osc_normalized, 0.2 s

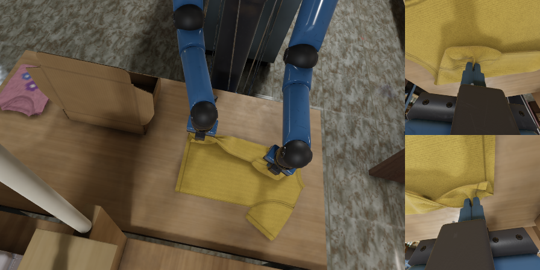R 458 17 40, -29 -4 -96, 14 -99 0, 5. L 493 286 52, -29 -4 -96, -28 -95 13, 3. Base. Camera 955 99 901, -49 -7 -87, -32 94 10

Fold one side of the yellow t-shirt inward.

[-0.024, -0.008, -0.014, 0.000, 0.000, 0.000, 0.86, -0.039, 0.002, -0.030, 0.000, 0.000, 0.000, 1.00, 0.000, 0.000, 0.000]
